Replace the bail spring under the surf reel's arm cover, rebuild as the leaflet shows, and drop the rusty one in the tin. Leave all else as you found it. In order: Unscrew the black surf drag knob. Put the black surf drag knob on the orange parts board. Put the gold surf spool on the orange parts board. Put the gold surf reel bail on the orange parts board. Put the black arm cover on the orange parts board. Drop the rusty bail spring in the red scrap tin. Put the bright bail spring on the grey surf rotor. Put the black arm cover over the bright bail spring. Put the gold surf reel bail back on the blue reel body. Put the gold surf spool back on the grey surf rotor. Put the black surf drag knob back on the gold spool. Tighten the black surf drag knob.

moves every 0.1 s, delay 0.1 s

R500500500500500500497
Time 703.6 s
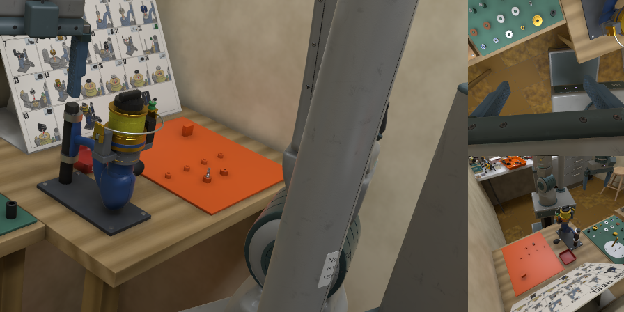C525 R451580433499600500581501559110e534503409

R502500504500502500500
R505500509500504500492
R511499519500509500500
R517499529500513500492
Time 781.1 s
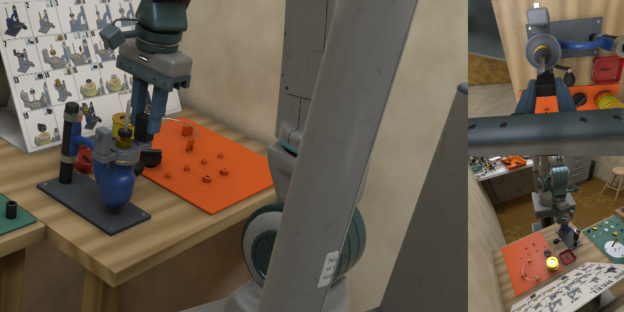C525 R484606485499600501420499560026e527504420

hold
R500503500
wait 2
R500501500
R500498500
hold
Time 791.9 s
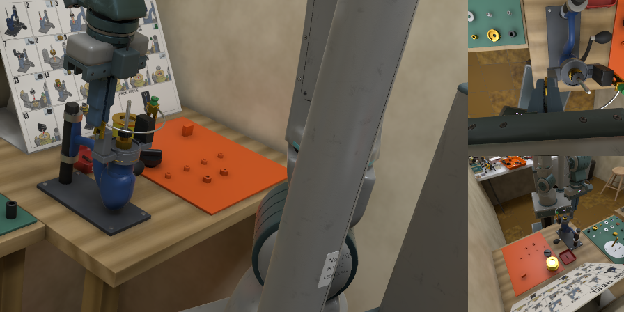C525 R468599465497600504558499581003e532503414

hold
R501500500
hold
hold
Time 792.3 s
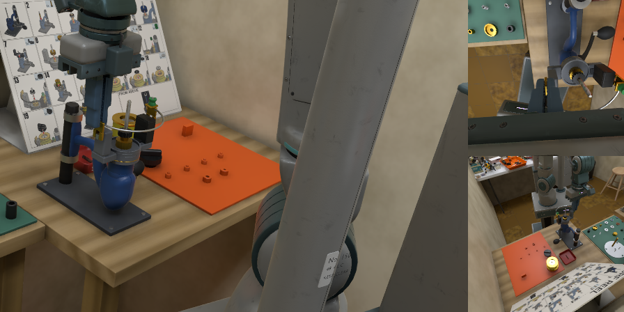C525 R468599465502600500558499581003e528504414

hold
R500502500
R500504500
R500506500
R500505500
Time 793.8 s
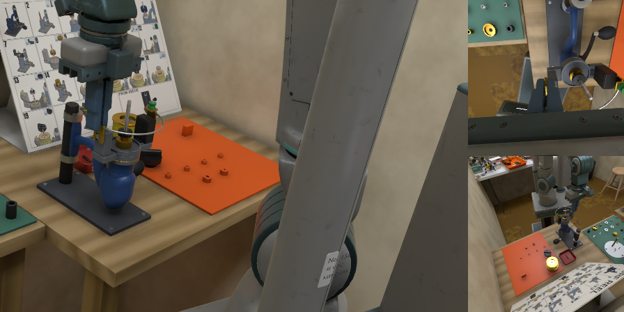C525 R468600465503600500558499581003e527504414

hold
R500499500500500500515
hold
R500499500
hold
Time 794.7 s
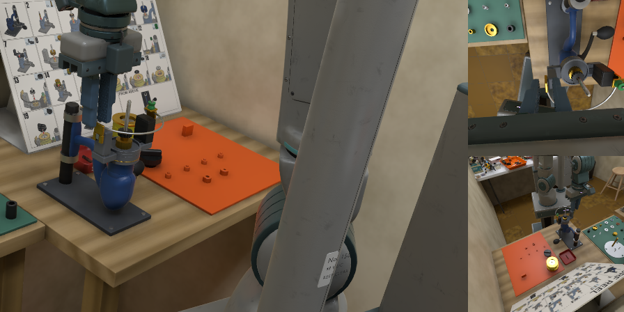C525 R468597465503600500558499581018e528503414

R501478533500495501500
R501491546500494500500
R500504554500494500514
R500512556500494501500
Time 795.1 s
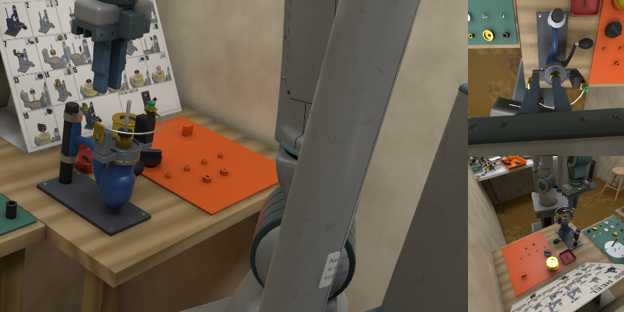C525 R469589478502600500552499585018e524504416

R501516555500494501513
R500519554500494501500e460518528
R499520554501494501514
R500520554501494501500
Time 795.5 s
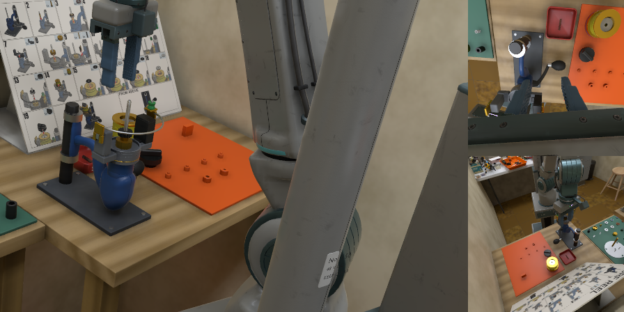C525 R470595502501600499545501590045e507510427

R500522553501495501513
R500526552501495501500
R500530547501494501500
R500535542501494501500
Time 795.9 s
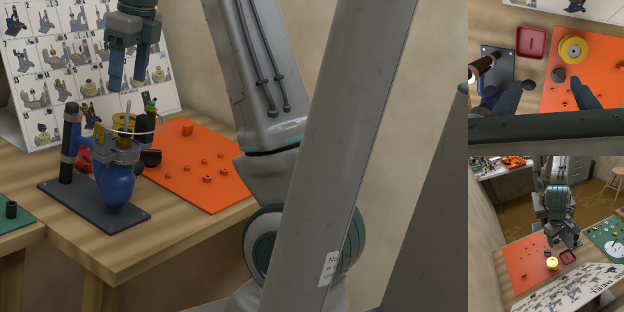C525 R470605525500600500537500593072e497521445

R499535531501495501500
R499531518500496500500
R500521507
R499511502501499501500
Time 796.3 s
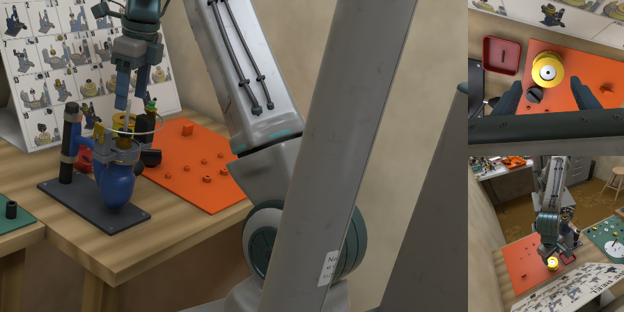C525 R471619538500600500530500596072e493532458

R500504500
R500501500
hold
hold
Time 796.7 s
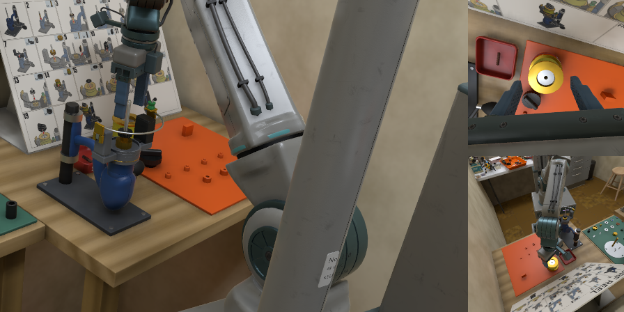C525 R471622539499600500529500596072e493533459

hold
R500507500e495504500
R500515500
R499520500
R500518500
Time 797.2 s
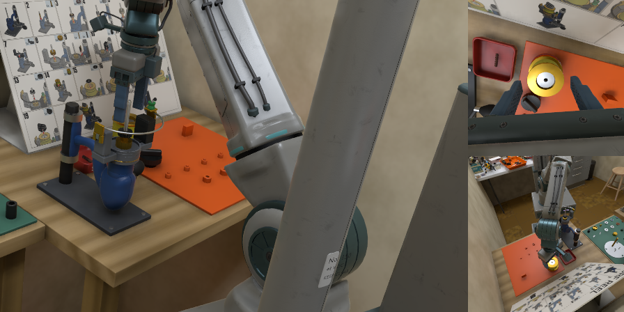C525 R471625539499600500529500596072e491534459

R500513500
R500507500
hold
hold
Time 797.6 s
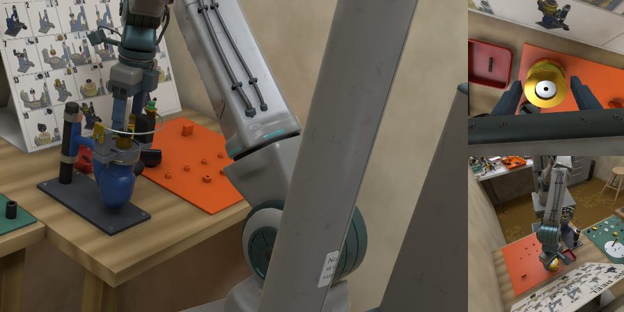C525 R471631539499600500529500596072e490536461

R500500500500500500460
R500500500500500500460
R500500500500500500460
R500500500500500500490
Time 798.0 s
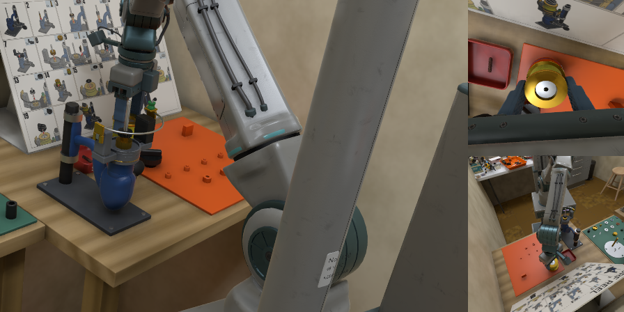C525 R471631539499600501529500596057e490536461

R500500500500500500490
R500500500500500500490
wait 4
R500491500500499500500
R500480499
R501464497500497500500
R502452494500495500500
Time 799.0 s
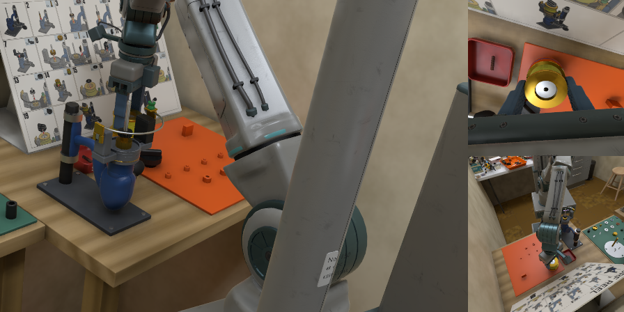C525 R471628539499600501528500596057e491534460

R502446488500494500500
R503447481500494500500
R504451473500494500500e515475471
R505455466499494500500
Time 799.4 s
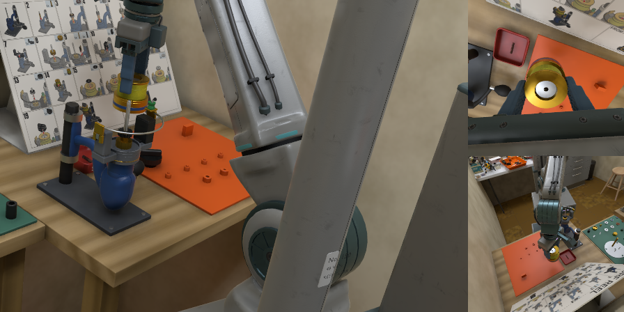C525 R471606534499600501520499598057e497525452

R506461459499494499500
R507467454500494499500
R507474450500494500500
R507479448499493500500
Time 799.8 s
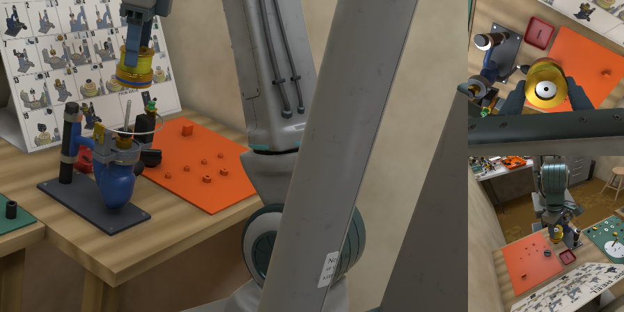C525 R473589517499600501511499599057e506513436

R508483446499493500500
R508484445500494500500
R507484446500494500500
R507486450499494500500
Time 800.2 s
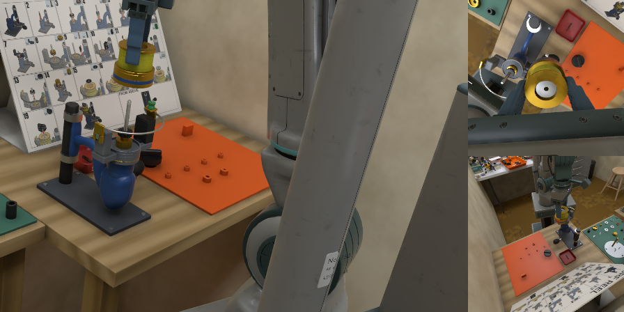C525 R476581494498600501502499600057e523505421

R505494460499496499500
R504501473499497499500
R501504486
R500504495500499500500
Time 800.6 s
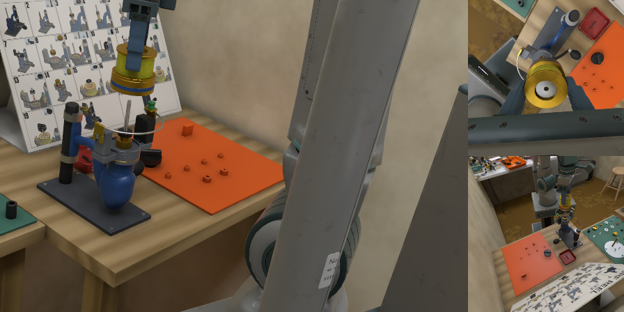C525 R478578477499600501495499600057e537503413

hold
hold
hold
R500506501
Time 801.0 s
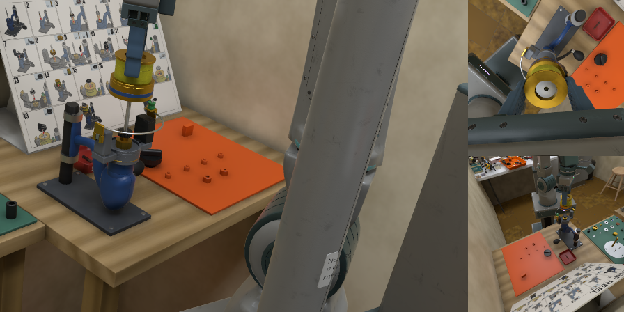C525 R477579475499600501494499600057e538503413

R500513501
R499517500
R500517500500500501500
R500515500
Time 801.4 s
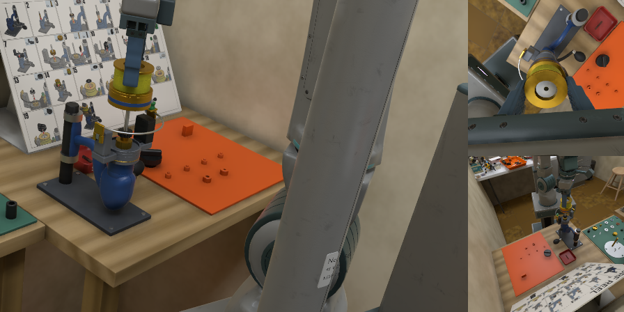C525 R477584476499600500494500600057e536503413

R500513500
R500515500
R500518500
R500517500
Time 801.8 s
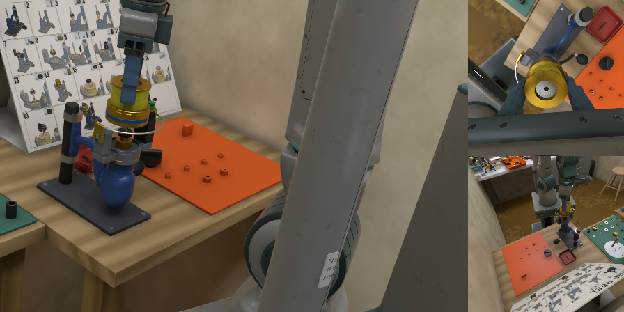C525 R477591476498600501494499600057e535503414

R500514500
R500512500
R500510500
R500507500
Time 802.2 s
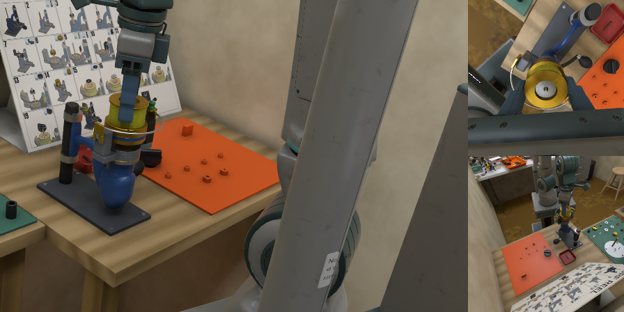C525 R477597476498600501494499600057e532503415

R500504500
hold
hold
R500500500500500500515
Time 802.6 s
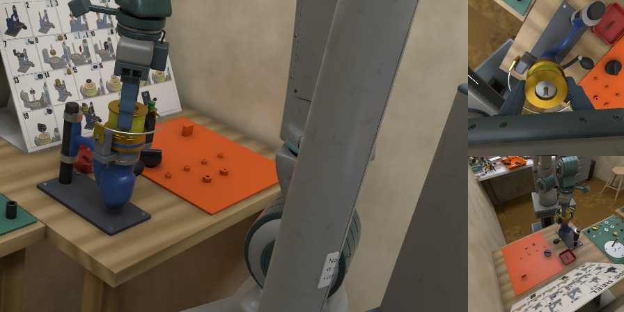C525 R477599476498600501494499600057e531503416

hold
hold
hold
R500496500
R500488500
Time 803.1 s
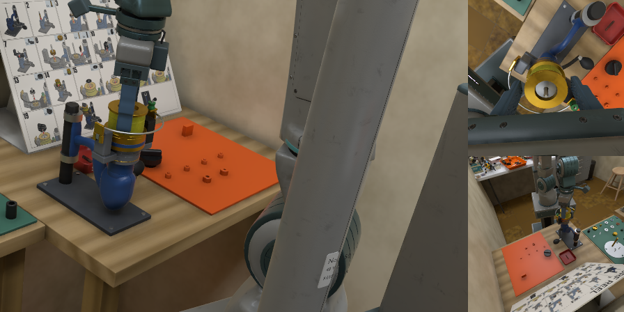C525 R477599476498600501494499600072e531503416

R501478501500498500500
R501469504500494499500
R502469513500490499500
R503477527500488500500
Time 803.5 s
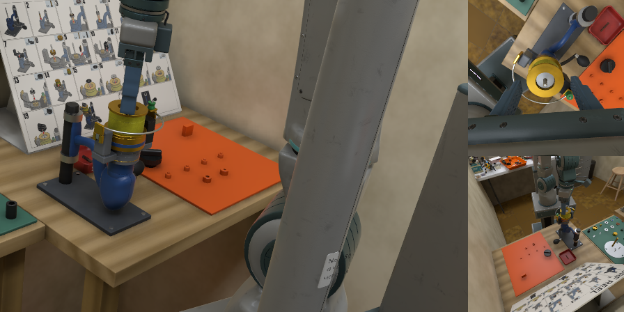C525 R477591476499600501490499599072e534503414

R505493539499486500497
R505510546500484500500
R506521549500483500496
R506527548500483500500e461512527
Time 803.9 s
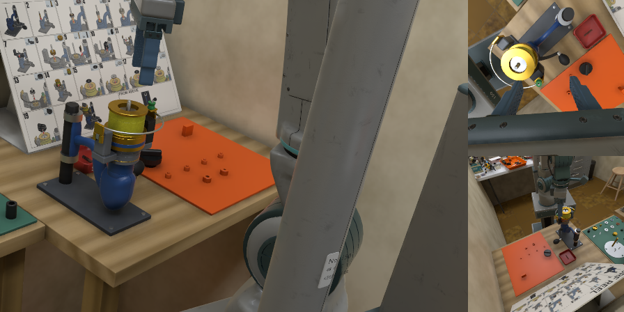C525 R480587491499600500470500595069e526504420

R506532546501483500495
R505536542501483500500
R505539538501483500496
R504543534501482500500
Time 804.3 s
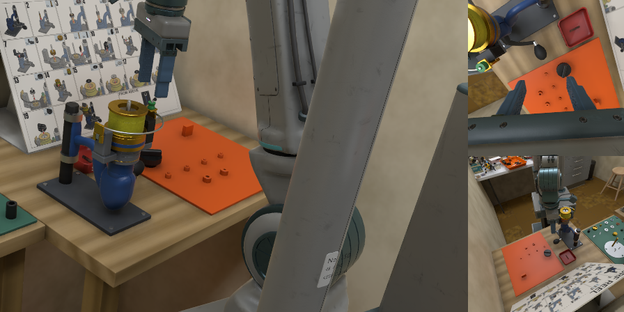C525 R483600511499600500446500584060e512511433

R503546527501483500500
R502547520501484500500
R501542512501486500500
R500533505500489501500e491512515
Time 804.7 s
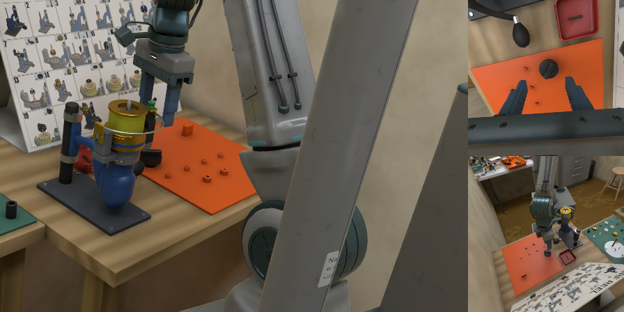C525 R485619523500600500427500568056e505519448

R500521501500493501500
R499510500
R499503500
hold
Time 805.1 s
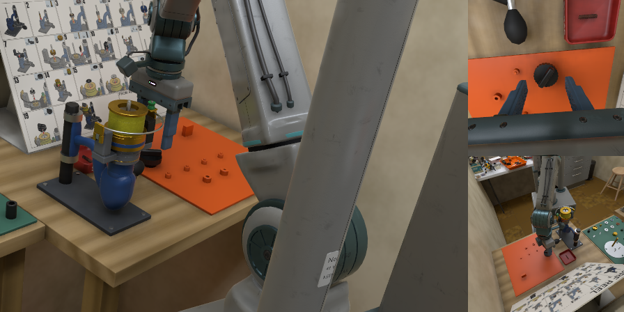C525 R485629524499600500420499560056e502523452

hold
hold
R501505500
R501511500
R500515500
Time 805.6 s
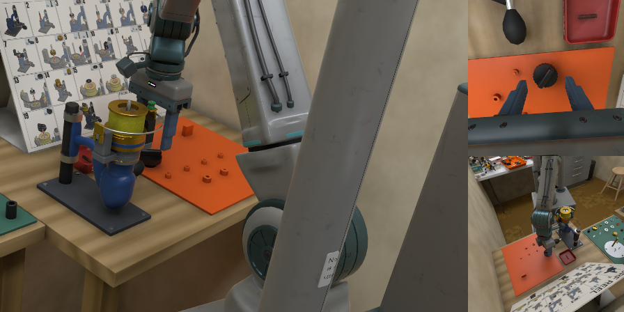C525 R485630525499600500420499560056e502523453

R500517500
R500516500
R500512500
R500507500
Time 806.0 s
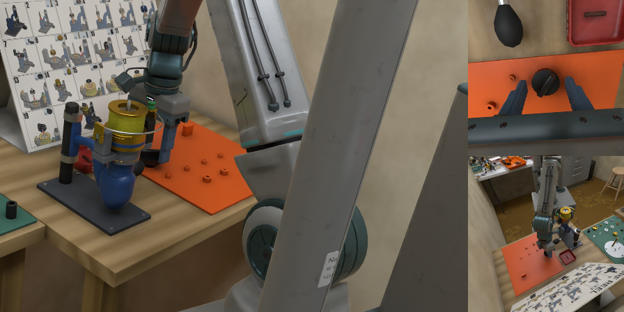C525 R485637525499600500420499560056e501525456

R500503500
R500501500
R500500500500499500460
R500500500500499500460
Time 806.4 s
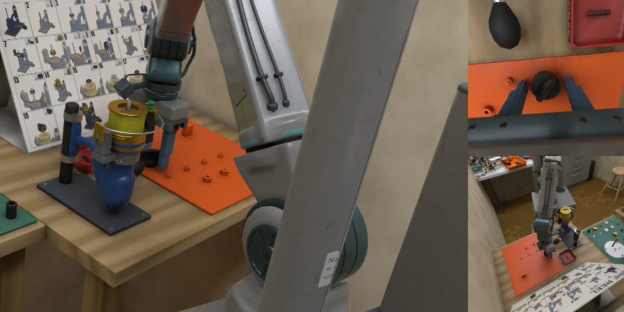C525 R485639525499600500420499560056e500526457

R500500500500500500460
R500500500500500500490
R500500500500500500490
R500500500500500500490
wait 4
R500492500500499500500
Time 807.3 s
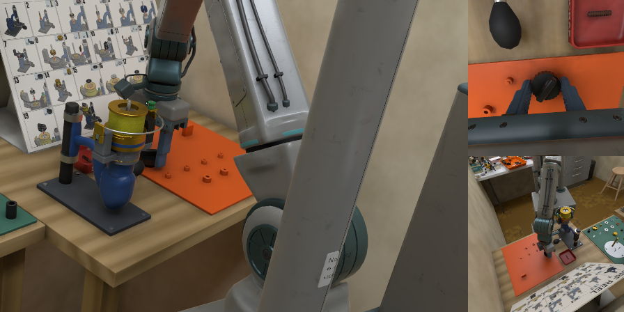C525 R485639525499600500419499559043e500526457

R500481499500497500500
R500466498500491500500
R500455496500486500500
R500448492500484500500e516480477
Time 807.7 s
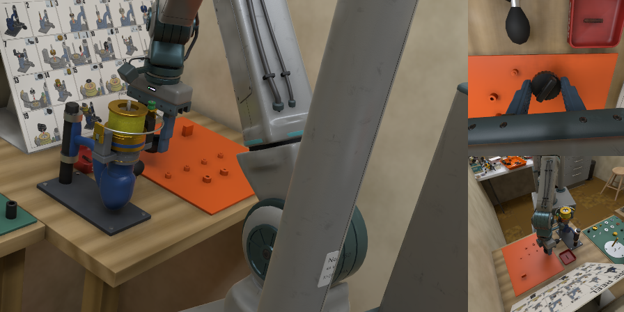C525 R485629524499600500414499552043e503523453

R499447487500483500500
R497448481500482499500
R497450476500482499500
R497454470499482500500
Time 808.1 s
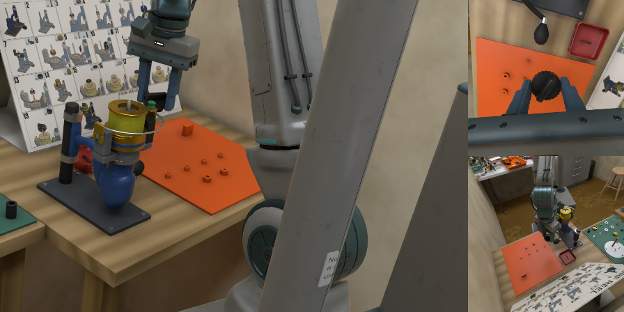C525 R484606517499600501404499528043e511514442

R496458465499483500500
R495462460499483500500
R495467456499482500500
R495472453499482500500
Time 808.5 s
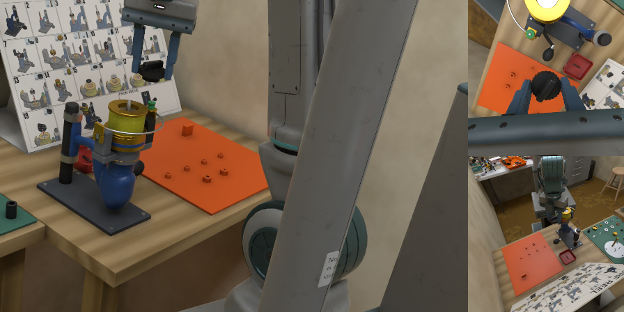C525 R481588502499600500400499502043e521507429

R494477451500483500500
R494488452500484500500
R495499458499485500500
R496511473499488500500
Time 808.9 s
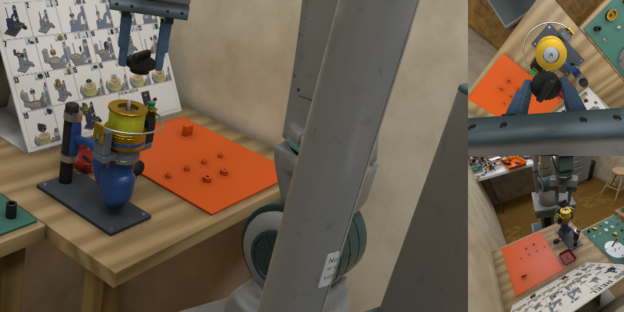C525 R478581481499600501403499477043e533503416

R498517486500492500500
R499514495500495500500
R500507499
hold
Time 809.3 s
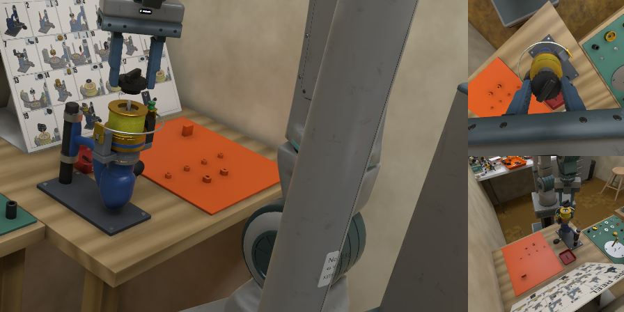C525 R477586476499600500406499466043e535503413

hold
hold
R500504500
R500509500
R500510500
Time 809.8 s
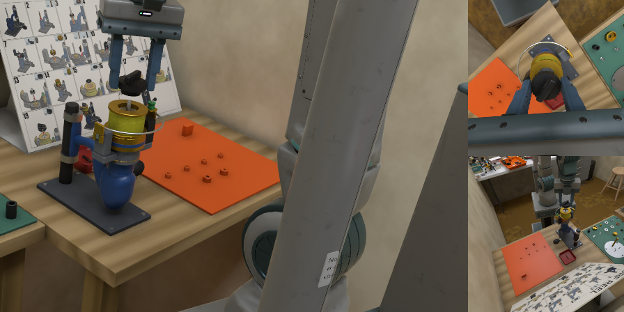C525 R477587476499600500406499466043e535503414

R500509500
R500510500
R500510500
R500507500
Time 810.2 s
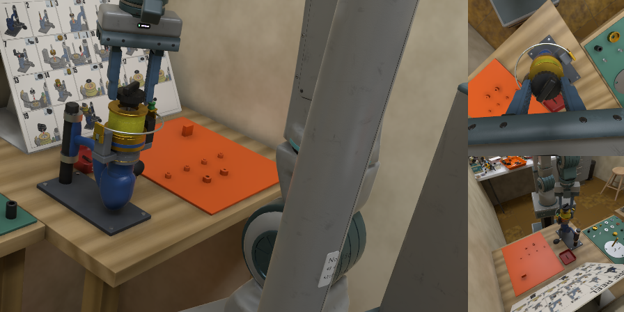C525 R477592476499600500406499466043e534503415

R500503499500502500500
R500501500500513500500
R500502500500526500500
R500501500500540500500
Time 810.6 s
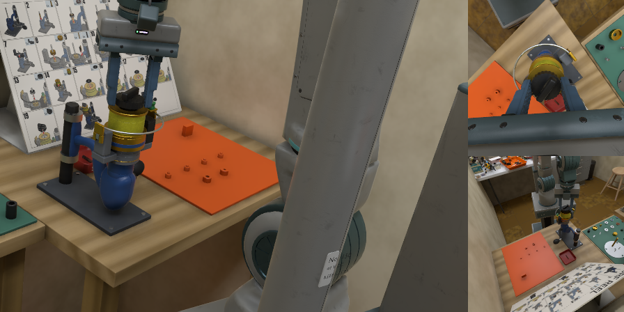C525 R477593476499600500404500474043e533503415

R500501500500551500500
R500501500500556500500
R500501500500556500500
R500501500500556500500
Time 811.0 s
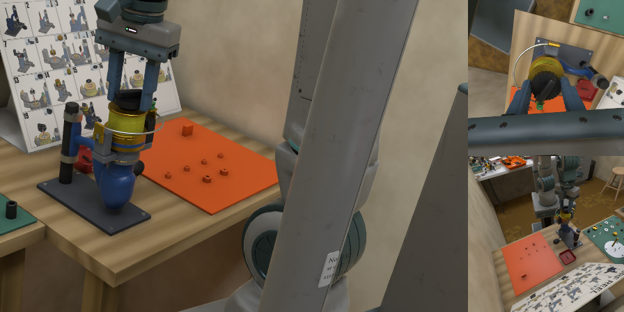C525 R477593476499600500409499541043e533503415

R500501500500557500500
R500501500500557500500
R500501500500557500500
R500501500500556500500
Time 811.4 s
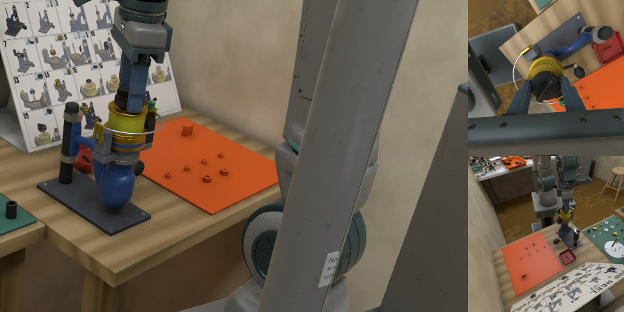C525 R477593476499600500469500595042e533503415

R500501500500556500500
R500501500500557500500
R500501500500557500500
R500501500500556500500
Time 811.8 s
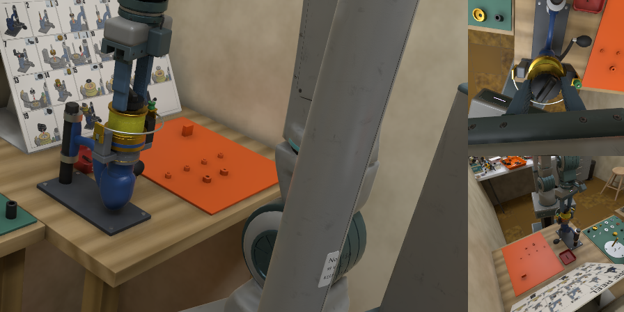C525 R477593476499600500550500587042e533503415

R500501500500556500500
R500501500500556500500
R500501500500557500500
R500501500500557500500
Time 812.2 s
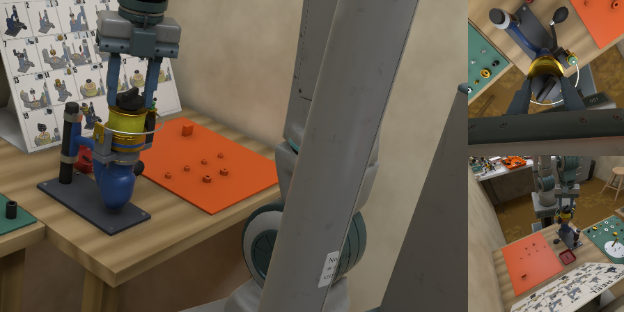C525 R477593476499600500598501522042e533503415

R500501500500556500500
R500501500500556500500
R500501500500557500500
R500501500500557500500
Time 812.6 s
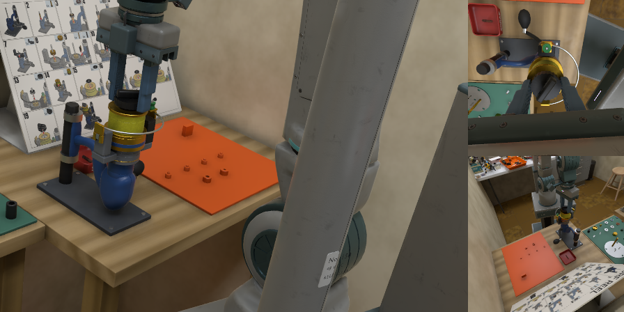C525 R477593476499600500582501442042e533503415

R500501500500556500500
R500501500500556500500
R500501500500555500500
R500501500500546500500
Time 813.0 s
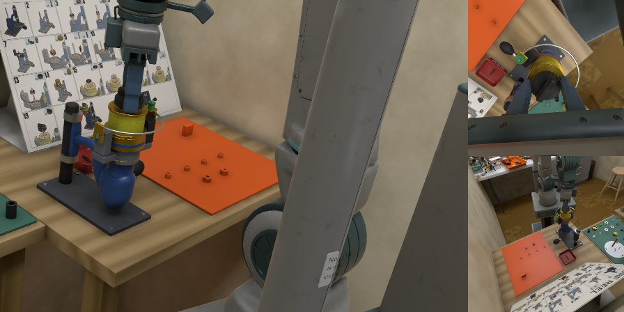C525 R477594476499600500512500401042e533503415

R500501500500535500500
R500501500500520500500
hold
hold
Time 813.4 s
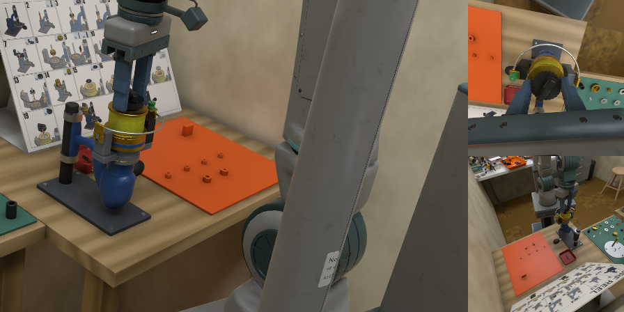C525 R477594476499600500461500408043e533503415

hold
R500501500500500500514
R500501500500500500512
hold
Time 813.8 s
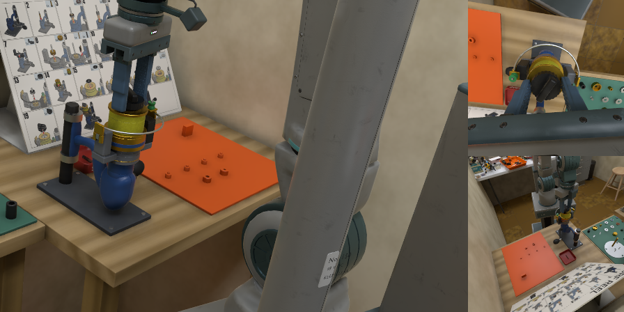C525 R477594476500600500460500408057e533503415

hold
R500499500500487500500
R500500500500465500500
R500500500500450500500
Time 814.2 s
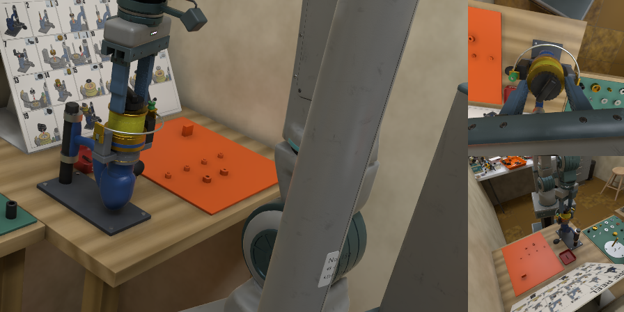C525 R477594476500600500467500406055e533503415

R500500500500445500500
R500500500500444500500
R500500500500444500500
R500500500499444500500
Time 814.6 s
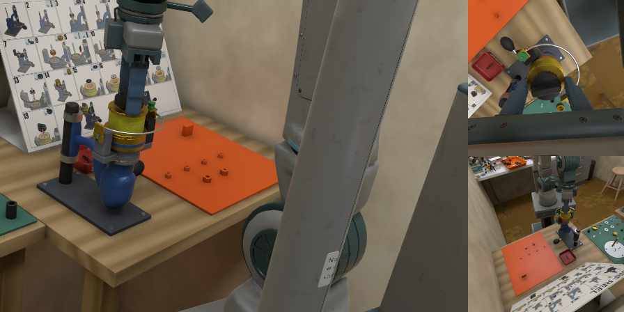C525 R477594476499600501543501410055e533503415

R500500500499444500500
R500500500500444500500
R500500500500444500500
R500500500500444500500
